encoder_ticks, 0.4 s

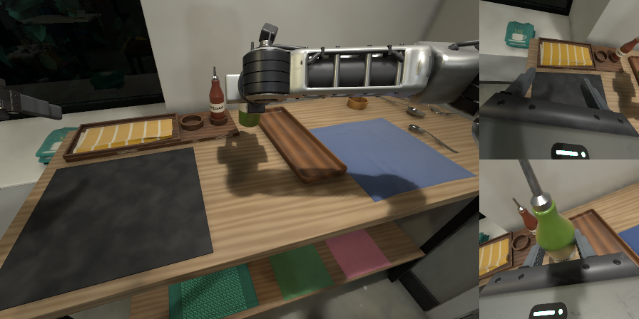R joints 101 45 -96 116 37 -85 89, 560 -198 938, 84 -22 -50, -25 -97 0, 53. L joints 139 59 -122 125 -109 54 -118, 495 199 989, 77 -17 -61, -22 -98 0, 88. Torso joints 255. Base. Camera 121 -27 1138, 73 -24 -64, -31 -95 0
3194,2556,957,3368,2474,1078,3064,53,3626,2724,658,3473,808,2663,704,88,255,0,0,2048

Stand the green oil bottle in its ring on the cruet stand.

3187,2437,957,3293,2478,1113,3057,43,3629,2724,660,3471,814,2664,700,88,253,0,0,2048
